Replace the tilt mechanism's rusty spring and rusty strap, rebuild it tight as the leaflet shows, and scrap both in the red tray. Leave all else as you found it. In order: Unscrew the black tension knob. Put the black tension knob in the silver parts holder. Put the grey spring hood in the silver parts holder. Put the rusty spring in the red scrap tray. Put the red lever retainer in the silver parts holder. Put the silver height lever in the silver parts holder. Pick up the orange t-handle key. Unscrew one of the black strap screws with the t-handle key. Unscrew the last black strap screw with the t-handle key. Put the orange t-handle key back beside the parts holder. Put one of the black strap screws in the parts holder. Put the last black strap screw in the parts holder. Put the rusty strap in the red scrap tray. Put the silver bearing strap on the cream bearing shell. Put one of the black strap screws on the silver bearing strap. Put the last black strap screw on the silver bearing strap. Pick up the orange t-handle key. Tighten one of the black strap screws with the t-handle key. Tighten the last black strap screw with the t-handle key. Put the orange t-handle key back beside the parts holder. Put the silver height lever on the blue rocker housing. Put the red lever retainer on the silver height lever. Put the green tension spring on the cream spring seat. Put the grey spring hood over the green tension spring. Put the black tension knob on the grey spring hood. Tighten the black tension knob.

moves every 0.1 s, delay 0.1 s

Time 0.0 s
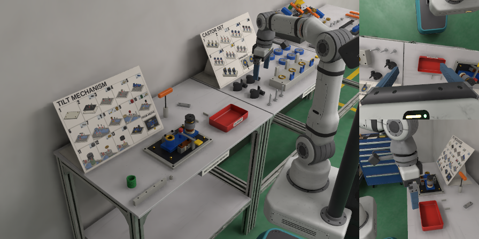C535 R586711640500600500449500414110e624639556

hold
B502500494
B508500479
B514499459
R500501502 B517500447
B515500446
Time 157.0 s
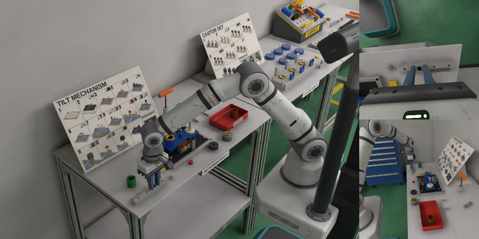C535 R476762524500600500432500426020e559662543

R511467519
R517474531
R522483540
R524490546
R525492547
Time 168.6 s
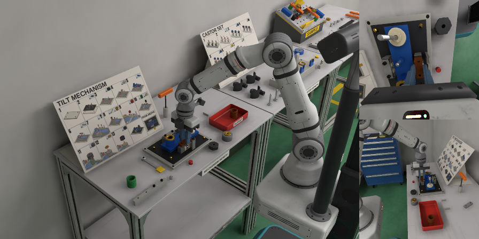C535 R505755582500600500573500431019e583647565

R516470518500506500500
R525480528500508500500
R532490535500509500500
R536497539500510500500
R537500541501512500500
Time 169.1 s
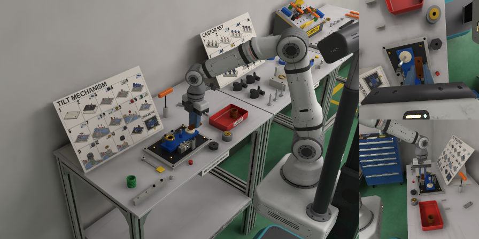C535 R519746596499600499562500421019e596643567

R537500541501512499500
R537500540501512499500
R538500540500512499500
R538500541500511500500
R536502540501511500500
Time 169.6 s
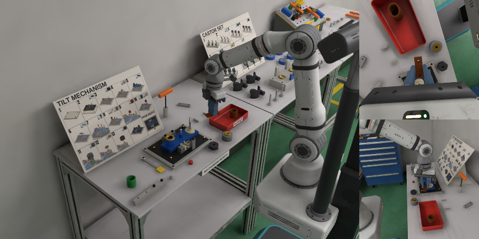C535 R539746618499600499543500410019e604641570

R533509536501510499500
R528517531501508499500
R518524521500505499500
R509526511500504500500
R503522504
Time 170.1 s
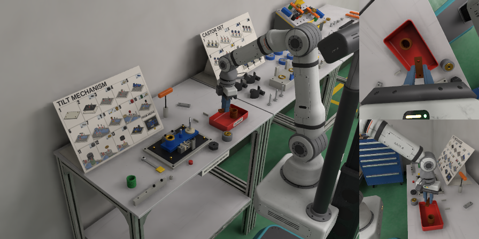C535 R551755632500600500531500405019e603643576

R501514501
hold
hold
hold
R500500500
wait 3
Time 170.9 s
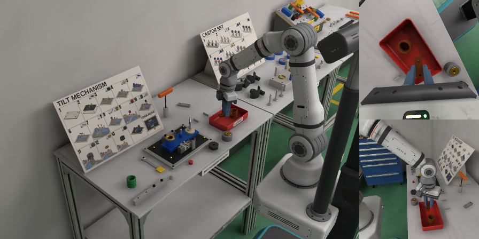C535 R551759632499600500530500405019e601643578

R500509500
R500519500
R500522500
R500519500
R500513500
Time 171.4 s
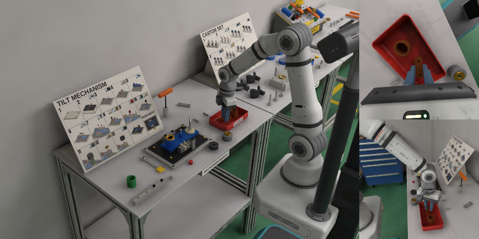C535 R551767632500600500530500405019e598645582

R500508500
hold
R500501500
R500501500
hold
R500501500500500500514
hold
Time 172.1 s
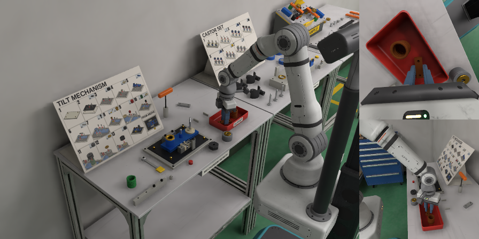C535 R551769632500600500530500405019e597646583

R500500500
hold
hold
hold
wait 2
R500488500
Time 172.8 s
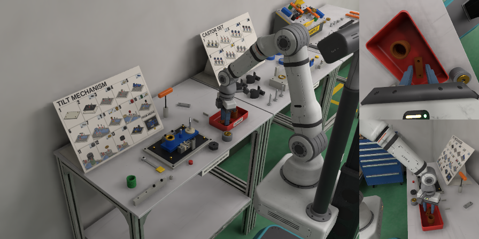C535 R551769632500600500530500405033e597646583

R500475500
R497463502500503500500
R491459507500506500500
R479468517500508500500
R469482526500510500500
